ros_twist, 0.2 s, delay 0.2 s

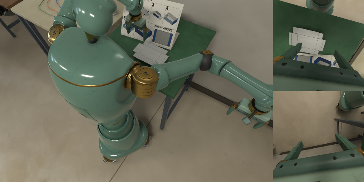R 237 -654 181, 0 0 -100, 0 100 0, 110. L 409 51 208, 0 0 -100, 0 100 0, 110. Base. Camera -241 -454 942, 38 33 -86, 57 -82 -6

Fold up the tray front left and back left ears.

right_twist: {linear: {x: 0.000, y: 0.000, z: 0.000}, angular: {x: 0.00, y: 0.00, z: 0.00}}
right_gripper: {position: 0.110}
left_twist: {linear: {x: 0.000, y: 0.000, z: 0.000}, angular: {x: 0.00, y: 0.00, z: 0.00}}
left_gripper: {position: 0.110}
cmd_vel: {linear: {x: 0.020, y: -0.025}, angular: {z: 0.01}}
